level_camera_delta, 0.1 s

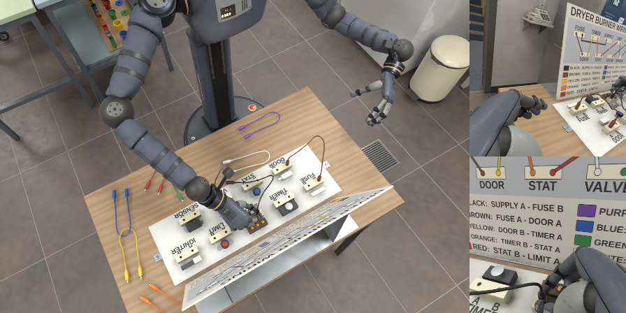R 24 1083 360, 57 77 30, 48 -1 -88, 0, tips 15 35 124, 17 56 125, 7 44 67, -9 40 59, -21 39 54. L 380 991 690, -76 59 -27, -27 9 96, 96, tips 15 12 123, 21 -106 124, 4 -106 125, -13 -107 122, -28 -104 102. Camera 1131, -4 89 46, 100 4 0

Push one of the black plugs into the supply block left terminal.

R500504500500500500501t501513496i502486495m500500497r500501498l500501499 L500500500
